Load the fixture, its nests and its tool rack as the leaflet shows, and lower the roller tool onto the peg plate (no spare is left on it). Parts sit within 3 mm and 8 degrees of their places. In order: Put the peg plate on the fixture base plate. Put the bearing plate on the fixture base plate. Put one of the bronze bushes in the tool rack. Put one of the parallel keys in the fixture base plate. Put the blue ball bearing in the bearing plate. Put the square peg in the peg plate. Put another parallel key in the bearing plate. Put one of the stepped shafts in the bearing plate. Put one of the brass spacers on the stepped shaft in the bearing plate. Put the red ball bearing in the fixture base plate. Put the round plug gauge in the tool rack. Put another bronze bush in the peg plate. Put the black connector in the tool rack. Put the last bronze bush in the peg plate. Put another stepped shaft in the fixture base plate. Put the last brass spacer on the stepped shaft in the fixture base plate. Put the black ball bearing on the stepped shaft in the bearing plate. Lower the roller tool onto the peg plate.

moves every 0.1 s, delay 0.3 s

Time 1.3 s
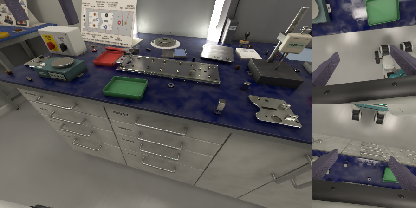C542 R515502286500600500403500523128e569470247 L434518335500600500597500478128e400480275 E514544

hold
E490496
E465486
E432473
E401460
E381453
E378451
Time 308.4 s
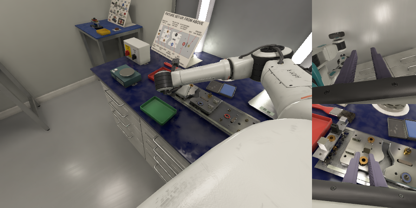C544 R532610384543564564583501444021e575546334 L409580253500600501445499583035e375522187 E466546

R499501500
hold
hold
hold
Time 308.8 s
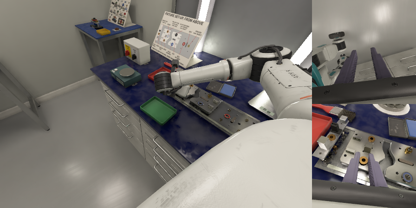C544 R531611384543564564583501444021e574546334 L409580253500600501445499583035e375522187 E466546

R500500499
hold
R501501500
hold
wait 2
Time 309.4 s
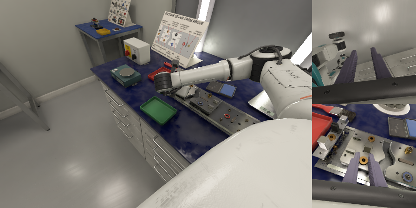C544 R531611384543564564583501444021e574546334 L409580253500600501445499583035e375522187 E466546

hold
R500500500500500500514
R500500500500500500510
hold
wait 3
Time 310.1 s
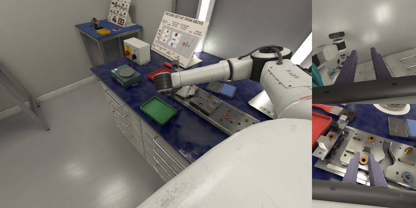C544 R532611384542564564583501444031e574547334 L409580253500600501445499583035e375522187 E466546

hold
hold
R500494499
R499487499
R499480499
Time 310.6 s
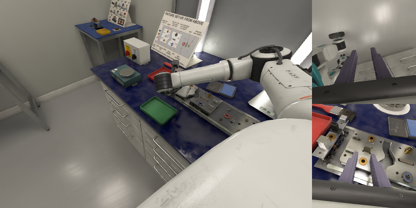C544 R532611384543564564583501444031e574547334 L409580253500600501445499583035e375522187 E466546

R499475498
R497472495497496501500
R495470493494492502500
R494473491492490503500
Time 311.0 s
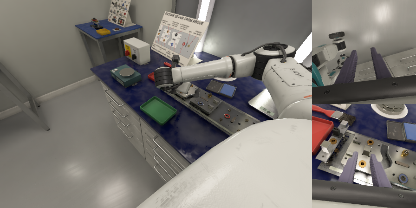C544 R531606384542564564583501444031e575545334 L409580253500600501445499583035e375522187 E466546

R494478490491489503500
R495480489490489503500
R495479489490489503500
R494479490491488503500
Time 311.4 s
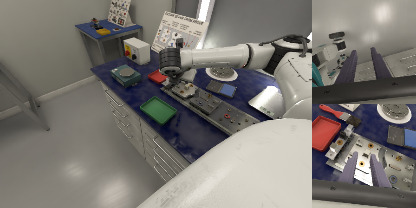C544 R529592380532571562589499455031e581540332 L409580253500600501445499583035e375522187 E466546

R493479490491488504500
R494479489490489504500e510489493
R494479489490489503500
R495482491492490503500
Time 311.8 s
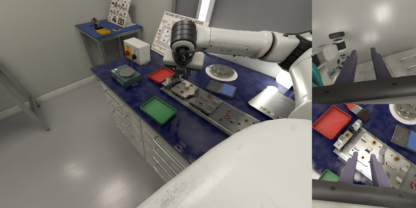C544 R527583375518581556596498472031e588536329 L409580253500600501445499583035e375522187 E466546

R497486494493492502500
R498489495495495502500
R497492496497496501500
R498496498498498500500
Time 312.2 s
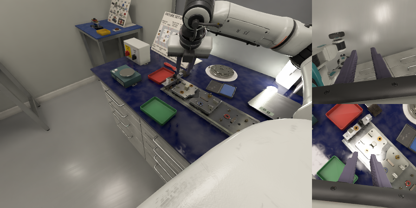C544 R524575371505588546599500488031e592532326 L409580253500600501445499583035e375523187 E466546

hold
hold
hold
hold
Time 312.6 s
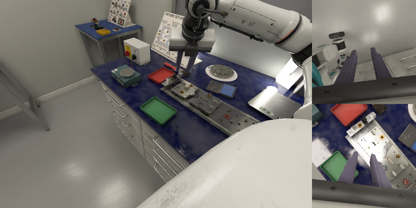C544 R523572370502591542600501493031e592532326 L409580253500600501445499583035e375523187 E466546

hold
R500495500e501495499 L500495500e500494500
R500488500e501488499 L500488500e500487500
R501484500e501484499 L500484500e500484500
R501487500e501486499 L500487500e500486500
R500494500 L500493500
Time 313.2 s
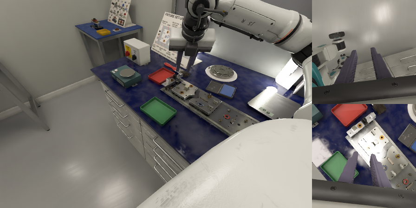C545 R523572370502591542600501493031e592532326 L409580253500600501445499583035e375523187 E466546

hold
hold
L500500500
hold
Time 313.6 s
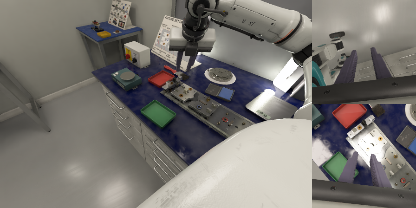C544 R524572370502591542600501493031e592531326 L409580253500600501445499583035e375522187 E466546

hold
B496500510
B490500527
R499499498 B484499541
B482499544
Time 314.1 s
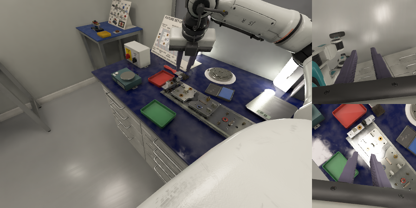C544 R524572370502591542600501493031e592531326 L409580253500600501445499583035e375522187 E466546

L500500499 B486500536
B493500519
R501501502 L500500502 B493500504
B482500499
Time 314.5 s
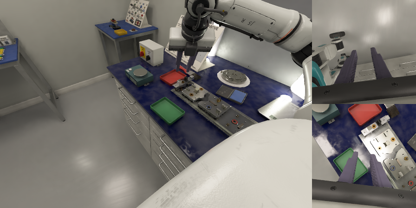C544 R523571370502591542600501493031e592531326 L409580253500600501445499583035e375522187 E466546

B467500499
B453500500
B445500501
B443500501
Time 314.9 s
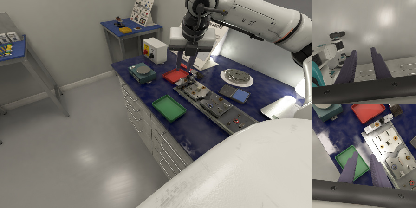C545 R524572369503591542600500492031e591531326 L409580253500600500445500583035e374522187 E466546

B446500501
B453500501
B464500501
B478500500
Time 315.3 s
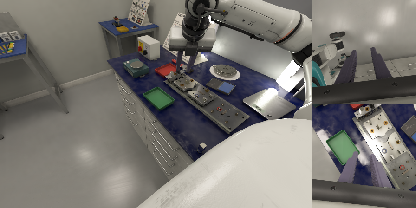C544 R524571370502591542600501493031e592531326 L409580253500600501445499583035e375522187 E466546

hold
hold
B500500500
B493500500
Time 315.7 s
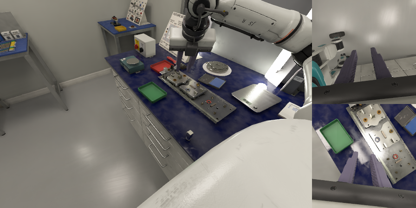C544 R523571370502590543600501493031e591531327 L409580254499600501445499583035e374522188 E466546

B481500500
B467500500
B454500499
B446500499
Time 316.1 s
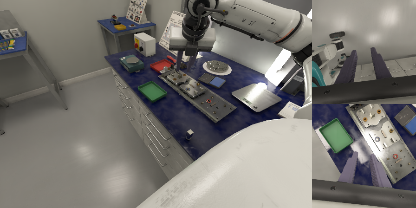C545 R524572369502591542600501493031e592531326 L409580253500600500445500583035e375522187 E466546

B443500500
B445500500
B451500499
B462500499
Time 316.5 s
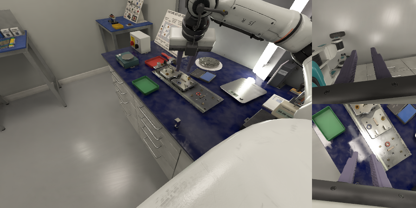C544 R524571370502591542600501493031e590531329 L409580253500600500445500583035e373522190 E466546

B476500500
B490500499
B496500489
B493500473
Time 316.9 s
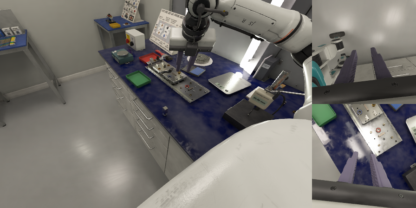C544 R523571370502590543600501493031e591531328 L408580254499600501445499583035e374522189 E466546

R502500500 B487501460
B485501459
L501500500 B489500470
L499501501
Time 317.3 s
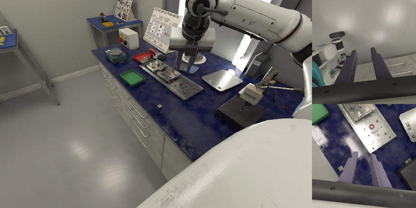C545 R524572369503591542600501493031e590531327 L409580253500600500445500583035e375522185 E466546

R497501501 L498501501
hold
hold
hold
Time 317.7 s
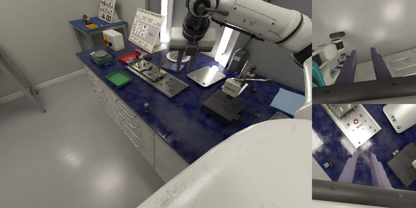C544 R524571370502591542600501493031e592531325 L409580254500600500445499583035e375522187 E466546

hold
hold
hold
E496498
E476490
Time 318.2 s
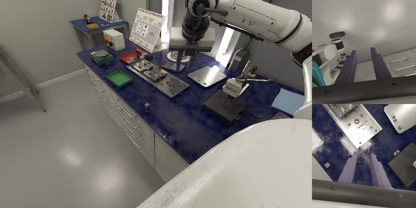C544 R523571370502591542600501493031e592531326 L409580253500600501445499583035e375522187 E466546

E445477
E414464
E396457
E397457
E418466
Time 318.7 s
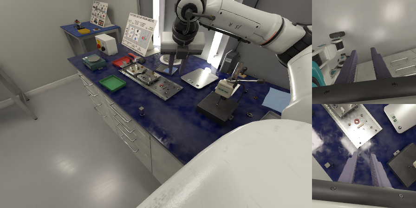C542 R511572371499591542600501502031e583532334 L407581245500600501437499578035e379523176 E460544

hold
hold
hold
hold
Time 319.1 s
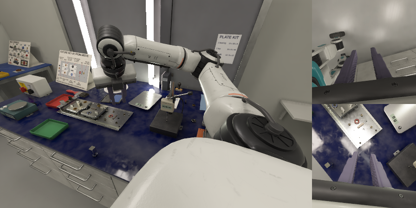C532 R451576362481591538590501543031e532536358 L409584205499600500411499545035e413526130 E436533

hold
hold
hold
R500500506500500500497
R501500512
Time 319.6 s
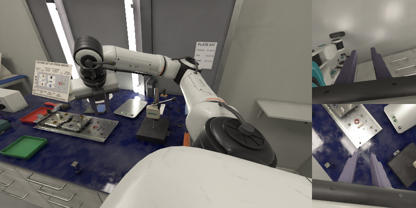C530 R441577358478591536587501550031e522536361 L411585198499600500407499538035e420527124 E431532

R501500519500500500507
R501499525
R501498532501500501500
R501497537
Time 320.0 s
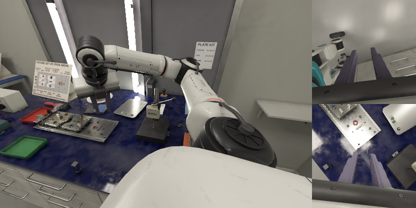C530 R441577362478591536587501550031e523536361 L411585198499600500407499538035e420527124 E431532

R501498539501501501500
R502500539
R503500540502500500500
R504499542502500501500
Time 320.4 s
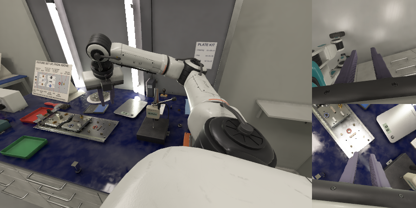C530 R442576377478590537587501550028e527537361 L411585198499600500407499538035e420527124 E431532

R505499541
R507499540
R510500538
R513501536501501500500
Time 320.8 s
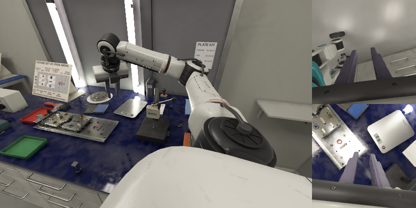C530 R443576395477590538587501549028e528538361 L411585198499600500407499538035e420527124 E431532

R517501535
R521500535
R523499534502500501500
R523500531
